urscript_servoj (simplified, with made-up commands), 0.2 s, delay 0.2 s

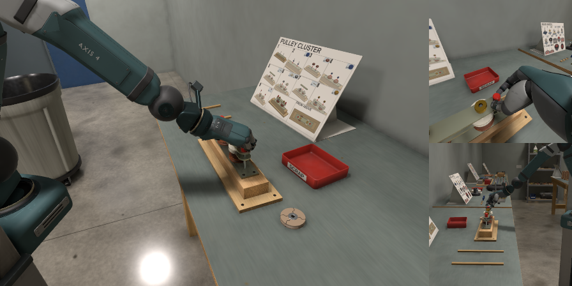R joints 70 16 122 -9 53, 287 -526 128, 58 -21 -78, -34 -94 0, 9, tips 14 30 124, 15 63 126, 7 45 63. Torso joints 580. Base. Camera -323 -593 505, 84 20 -51, 19 -98 -7
servoj([1.2271, 0.2772, 2.1248, -0.1514, 0.9236])
rq_move(231)
set_thumb([0.014, 0.030, 0.124])
set_index([0.015, 0.063, 0.126])
set_middle([0.007, 0.045, 0.063])
set_torso([0.580])
set_base([0.000, 0.000, 0.0000])

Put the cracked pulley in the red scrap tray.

rq_move(210)
set_thumb([0.015, 0.025, 0.124])
set_index([0.015, 0.069, 0.125])
set_middle([0.007, 0.043, 0.073])
